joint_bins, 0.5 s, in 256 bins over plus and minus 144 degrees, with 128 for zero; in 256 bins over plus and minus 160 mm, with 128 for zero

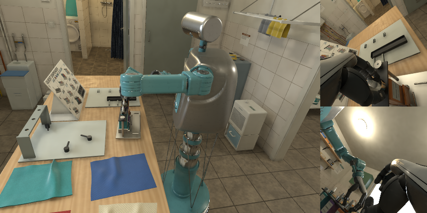R joints -13 13 23 119 121 -74 -77, 332 -189 204, 40 84 -37, 16 33 93, 22, tips 17 21 106, 17 73 108, 6 44 74. L joints 94 25 -103 106 59 -49 48, 460 -4 148, 0 1 -100, -69 72 0, 26, tips 15 -26 124, 24 -66 126, 6 -67 125. Torso joints 391. Base. Camera 143 1079 740, 7 -87 -49, -99 -13 8

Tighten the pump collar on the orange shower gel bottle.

128 128 128 128 128 128 128 59 128 128 128 128 128 128 128 128 128 126 127 132 115 165 129 65 28 128 128 128 128 128 128 128 128 128 126 128 128 128
